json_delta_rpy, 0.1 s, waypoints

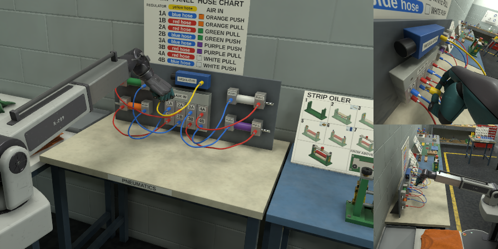R 844 13 181, 32 16 -93, 24 -97 -9, 0, tips 17 37 104, 19 59 104, 7 33 70, -8 28 64, -17 31 56. Base. Camera -457 -867 719, 80 47 -38, 52 -85 4

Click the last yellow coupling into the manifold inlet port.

{"arm": {"position": {"x": 29.6, "y": 4.1, "z": -1.9}, "rotation": {"roll": 0.2, "pitch": -0.3, "yaw": -5.4}, "thumb": {"thumb_x": 4.2, "thumb_y": 26.1, "thumb_z": -20.1}, "index": {"index_x": 6.3, "index_y": -24.8, "index_z": -22.4}, "middle": {"middle_x": 0.0, "middle_y": -0.3, "middle_z": 0.5}, "ring": {"ring_x": -0.4, "ring_y": 0.1, "ring_z": -1.2}, "little": {"little_x": 0.6, "little_y": 0.0, "little_z": 0.5}}, "base": {"forward": 0.2, "left": -0.9, "turn_left": 0.0}}
